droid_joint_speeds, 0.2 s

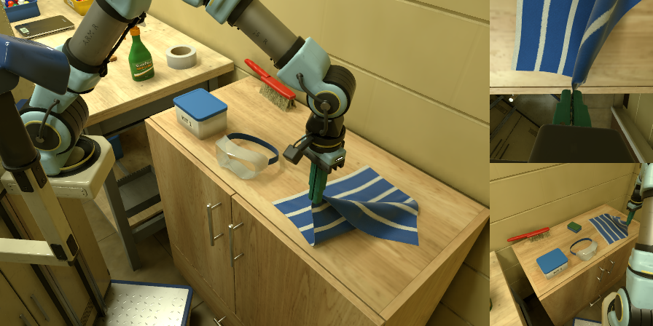R joints 85 34 -16 95 11 53 -55, 94 -685 112, 0 0 -100, -77 -63 0, 2. Torso joints 705. Camera -486 -596 688, 76 7 -65, 9 -100 -1

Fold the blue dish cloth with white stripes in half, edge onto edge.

[-0.27, -0.14, -0.02, 0.53, 0.03, -0.38, 0.34, 1.00, 0.000]
